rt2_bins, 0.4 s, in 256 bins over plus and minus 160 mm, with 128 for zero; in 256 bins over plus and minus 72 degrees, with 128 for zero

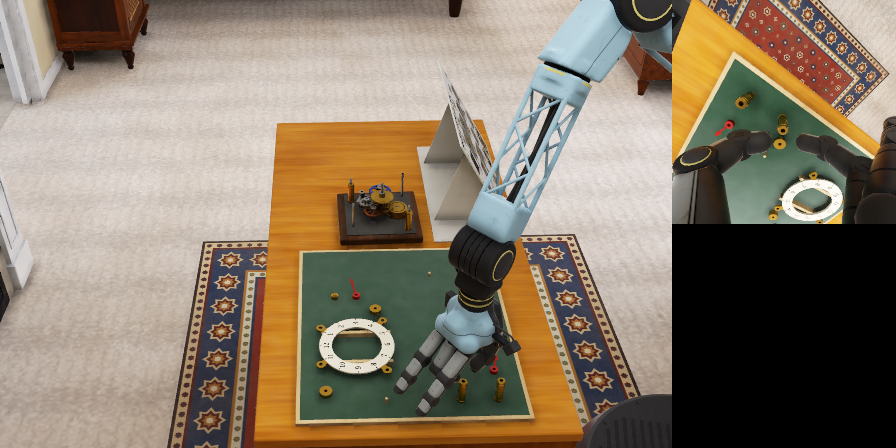R 594 353 87, 1 2 -100, 68 73 2, 28, tips 0 -27 158, 30 124 157, 0 25 160, -30 125 157. Camera 600 1388 1205, 17 -78 -61, -98 -21 -1

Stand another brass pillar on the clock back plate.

0 130 127 101 128 128 128 207 128 128 128 128 128 128 128 128 128 128 128 128
